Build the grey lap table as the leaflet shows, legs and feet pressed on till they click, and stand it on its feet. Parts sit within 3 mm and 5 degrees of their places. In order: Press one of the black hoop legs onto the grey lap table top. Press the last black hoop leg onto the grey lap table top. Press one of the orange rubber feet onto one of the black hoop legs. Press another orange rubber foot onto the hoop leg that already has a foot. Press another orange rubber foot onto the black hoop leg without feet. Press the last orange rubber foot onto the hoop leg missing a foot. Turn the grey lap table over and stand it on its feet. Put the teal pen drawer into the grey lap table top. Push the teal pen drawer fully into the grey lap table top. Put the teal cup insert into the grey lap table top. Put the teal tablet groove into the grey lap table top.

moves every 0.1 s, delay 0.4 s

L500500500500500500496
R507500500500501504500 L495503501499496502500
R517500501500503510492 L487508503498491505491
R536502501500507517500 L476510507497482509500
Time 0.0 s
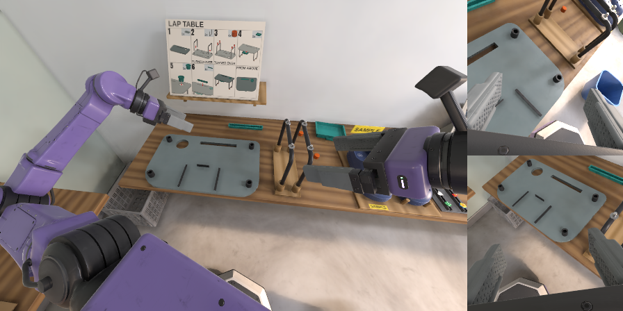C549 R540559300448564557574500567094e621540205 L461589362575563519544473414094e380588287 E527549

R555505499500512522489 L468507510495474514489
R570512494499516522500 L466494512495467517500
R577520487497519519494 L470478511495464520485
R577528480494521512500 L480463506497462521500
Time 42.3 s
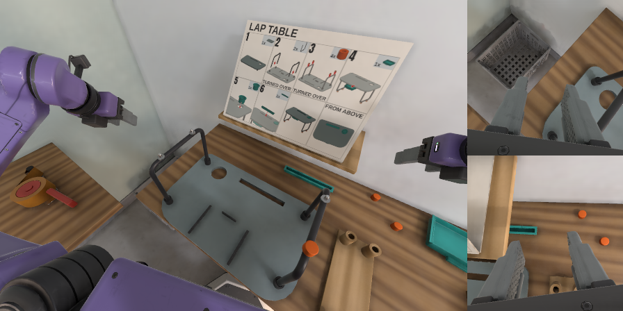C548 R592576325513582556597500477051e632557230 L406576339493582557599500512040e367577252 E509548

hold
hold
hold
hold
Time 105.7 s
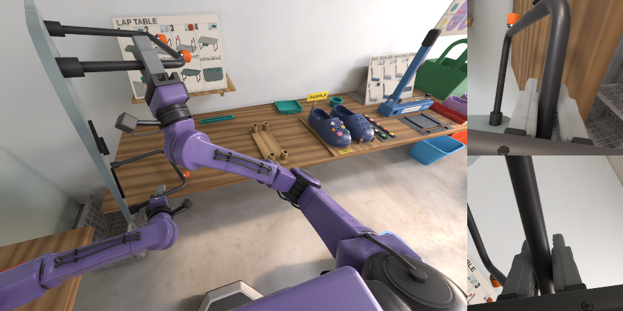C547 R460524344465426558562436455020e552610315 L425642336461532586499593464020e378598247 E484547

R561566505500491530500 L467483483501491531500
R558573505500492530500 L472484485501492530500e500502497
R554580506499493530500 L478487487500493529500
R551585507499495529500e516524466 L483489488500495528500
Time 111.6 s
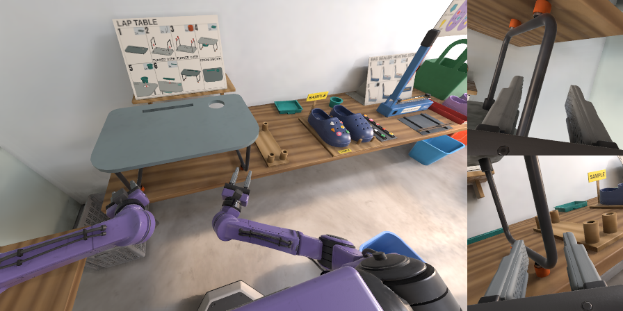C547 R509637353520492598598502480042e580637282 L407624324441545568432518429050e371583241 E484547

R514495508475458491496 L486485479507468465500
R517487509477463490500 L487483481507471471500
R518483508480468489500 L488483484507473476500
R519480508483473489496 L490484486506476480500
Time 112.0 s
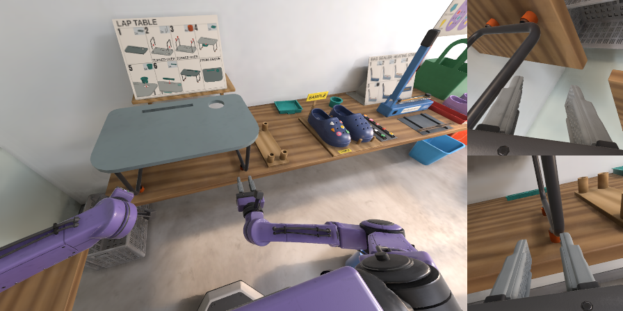C547 R510643352478511597598500522035e600622287 L403624318447565555465543416050e369583234 E484547

R518479508486478491500 L491486488505479483500
R518478508489482492500 L492487490504482487500
R517478508491485493500 L493488491504484489500
R516477507493486493500 L493489492503485490500
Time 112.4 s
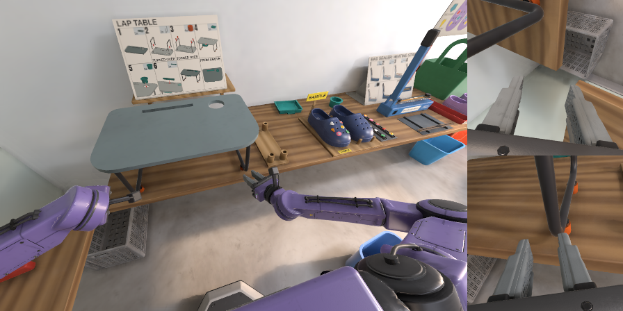C547 R516640355444540573579499561027e620590286 L398618311455578544513555417050e367579225 E484547

R516478507493487492497 L493489492504486490500
R520473507493485491500 L491486490504482488500
R527466508491483488500 L488480487506476485500
R534456506490481486500 L486474483508469482500
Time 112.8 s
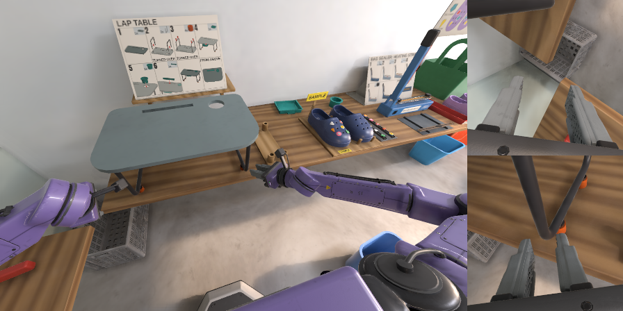C547 R521633357437553557567500574027e623580282 L396614308458582540536555425050e367578221 E484547

R541447504490482485500 L482468479509463480500
R546441502491485485500 L480464476510459479500
R549438499492489486500 L478461474511457479500
R551437496493494487500 L476459472512456480500
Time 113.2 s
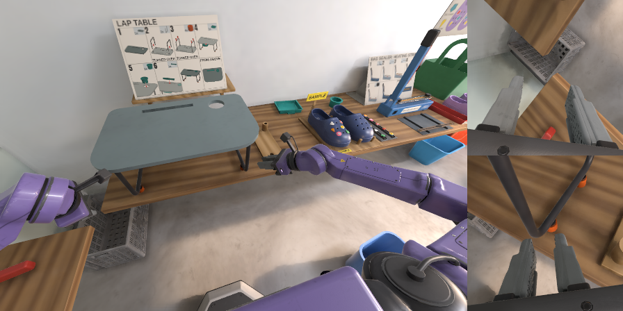C547 R528626360436563544556499583024e624577280 L393610305462585536556552436050e366576218 E484547

R552438493495501490500 L474458469513456482500
R553439490496507494500 L472456466514456483500
R554440486498512496500 L469455462516456485500
R552443483498514498500 L467455457519457487500
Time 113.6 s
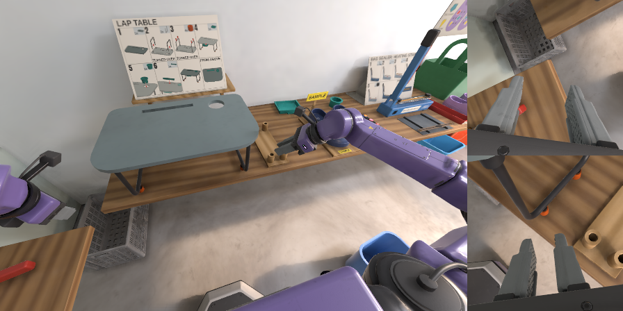C547 R544605361442577527542499591024e625574279 L386597296468590530590539481050e367572208 E484547

R546451482499514498500 L464457452521459489500e519502447
R536462484499511498500 L463461450522464492500e524506442
R522478489499508499500 L467469455521473495500
R511490495499504499500 L474478464517482498500
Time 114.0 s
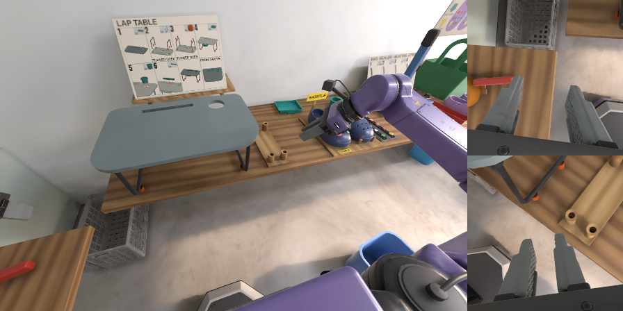C547 R561586357449581530550500587024e627571272 L377583285470590531593520531050e370571196 E484547

L484489478
L492496490505496500500
hold
hold
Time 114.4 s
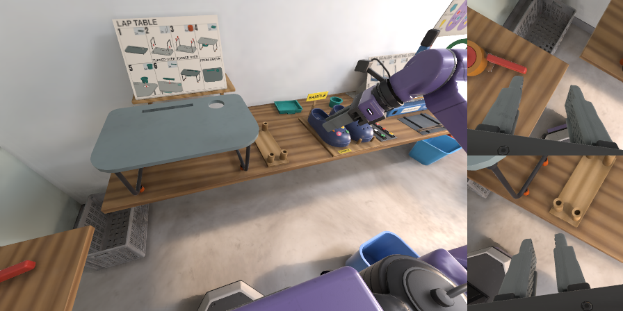C547 R570576353453581534558500582024e628570268 L367573272465585540579504562050e375572183 E484547

hold
hold
R500496500e500495499 L500496500e500495500
R500489500e500487499 L500489500e500488500
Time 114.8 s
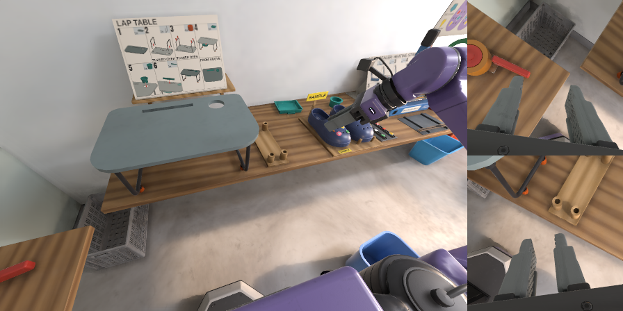C547 R570576353454582534558500581024e628570268 L364571267463582544575499566050e380575176 E484547

R500479500e500479500 L500479500e499479501
R500471500e500474501 L500471500e499473502
R500467500e500471502 L500467500e498470502
R500469500e500470500 L500469500e500469501
R500476500e500471498 L500475500e501472498
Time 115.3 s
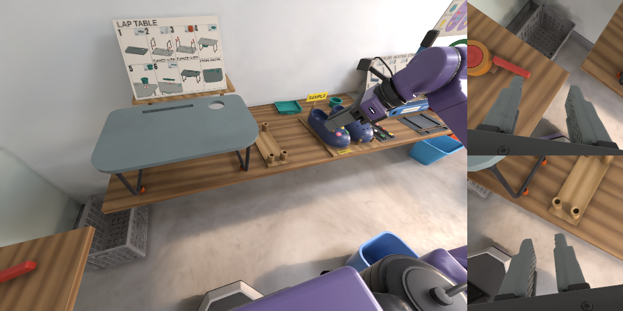C547 R570576353454582534558500581024e628570268 L364571267463582543575499566050e380575176 E484547

R500486500e501481497
hold
hold
hold
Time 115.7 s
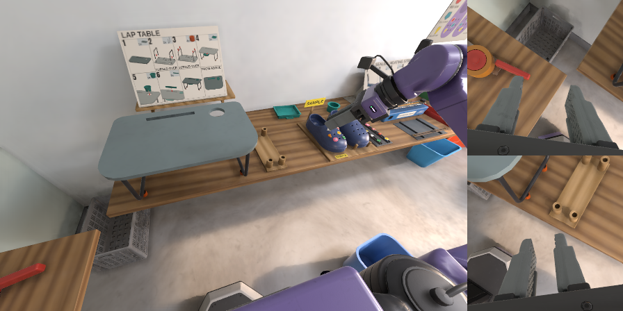C547 R570575353454582534558500581024e628571268 L364570267463582544575499566050e379576176 E484547

hold
R500499500 L500499500 B500500498
B500500491
B500500480
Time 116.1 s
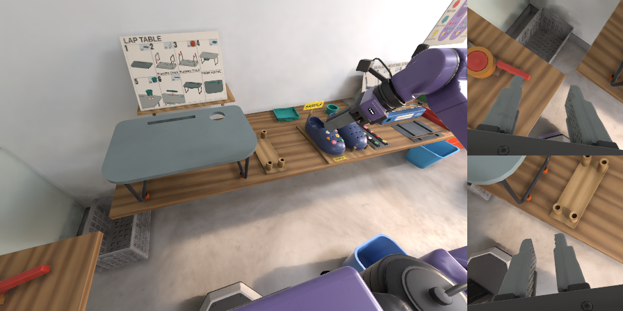C547 R570576353454582534558500581024e628570268 L364571267463582544575499566050e380575175 E484547

L501500501 B500500467
R502500500 B500500457
B500500447
L501499501 B500500439
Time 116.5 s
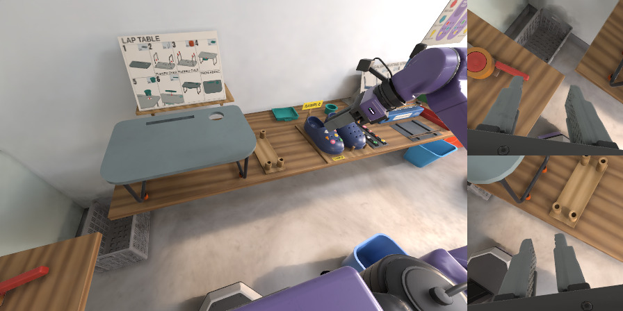C547 R570576353454582534558500581024e628570268 L364571267463582544575499566050e380575175 E484547

R501500499 B500500431
R501500499 B500500425
B500500419
L500500501 B500500415
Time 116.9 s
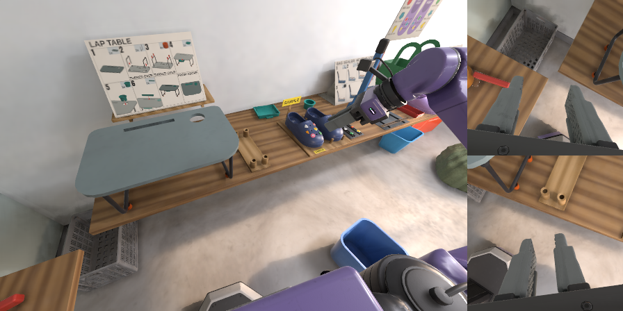C547 R570576353454582534558500581024e627570270 L364571267463582544575499566050e381575173 E484547

B500500413
B500500412
B500500413
B500500415
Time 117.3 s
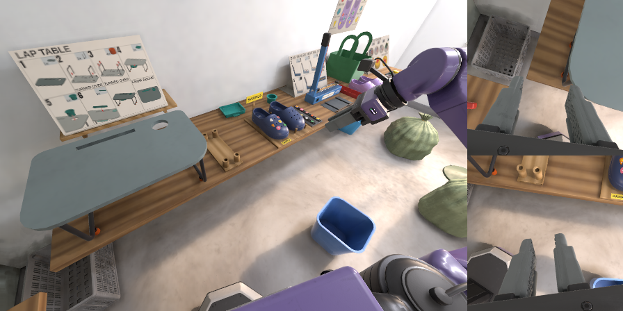C547 R571576353454582534558500581024e628570267 L364571268463582544575499566050e380575176 E484547

B500500419
B500500423
L500500499 B500500430
B500500438
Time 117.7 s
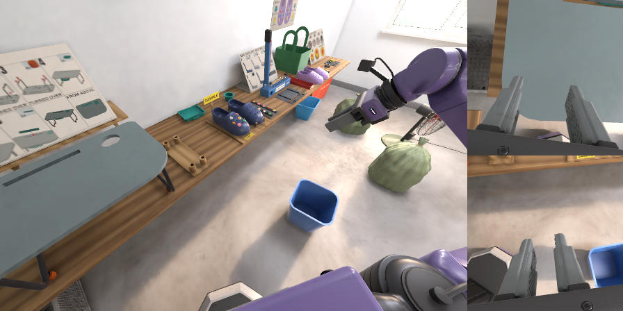C547 R571576353454582534558500581024e627570271 L364571268463582544575499566050e381575172 E484547

B500500447
L500500499 B500500456
R499499500 B500500467
L500500499 B500500478
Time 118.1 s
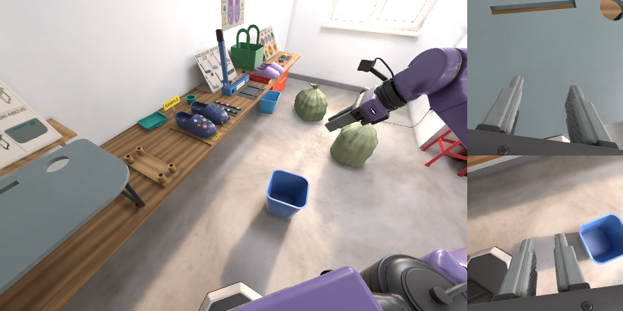C547 R571576353454582534558500581024e628570267 L364571268463582543575499566050e379575176 E484547

L499500499 B500500489
R498500501 L499500498 B504500497
B511500501
L499500500 B522500501
